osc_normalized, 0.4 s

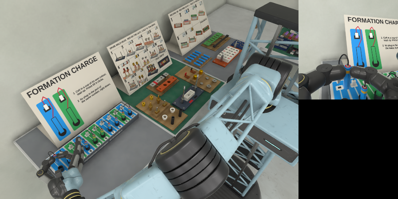R 728 -404 138, -17 -99 0, -99 17 0, 6, tips 0 -16 158, 30 100 174, 0 13 160, -30 100 174. Base. Camera 779 184 915, -48 -52 -70, -74 67 1

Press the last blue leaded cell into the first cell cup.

[0.004, 0.001, -0.050, 0.000, 0.000, 0.007, 1.00, 0.000, 0.000, 0.000, 0.000, 0.000, 0.000, 0.000, 0.000, 0.000, 0.000, 0.000, 0.000, 0.000, 0.000, 0.000]
